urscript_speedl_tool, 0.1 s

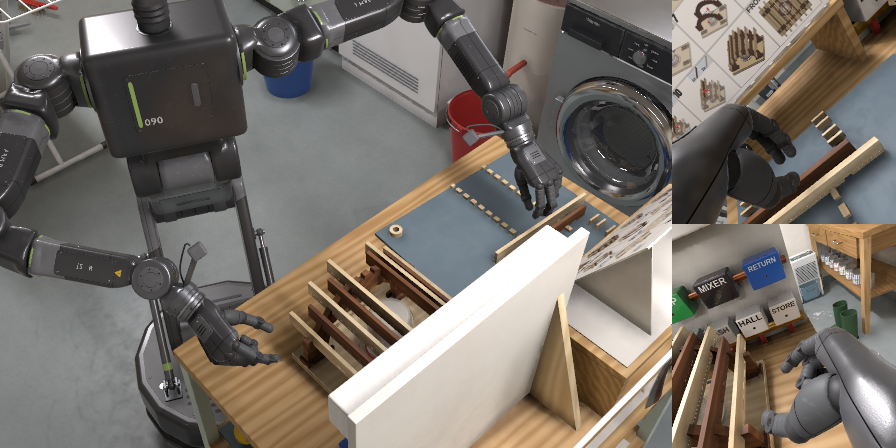R -140 1098 767, 80 57 18, 22 0 -98, 30, tips 15 16 124, 15 78 126, 7 44 74, -10 40 66, -21 39 60. L 380 1140 1119, 13 98 -16, -49 21 85, 15, tips 14 -32 124, 23 -62 125, 6 -62 125, -10 -40 66, -22 -39 60. Base. Camera 2107, -2 72 69, 100 2 0

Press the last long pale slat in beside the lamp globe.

speedl(in_tool([0.000, 0.000, 0.000, 0.00, 0.00, 0.00]), a=5) # right
rq_move(174) # right
set_thumb([0.000, 0.000, 0.000]) # right
set_index([0.000, 0.000, 0.000]) # right
set_middle([0.000, 0.000, 0.000]) # right
set_ring([0.000, 0.000, 0.000]) # right
set_little([0.000, 0.000, 0.000]) # right
speedl(in_tool([-0.100, 0.042, 0.120, -0.03, 0.03, -0.33]), a=5) # left
rq_move(216) # left
set_thumb([0.000, 0.000, 0.000]) # left
set_index([0.000, 0.000, 0.000]) # left
set_middle([0.000, 0.000, 0.000]) # left
set_ring([0.000, 0.000, 0.000]) # left
set_little([0.000, 0.000, 0.000]) # left
set_base([0.000, 0.000, 0.00])
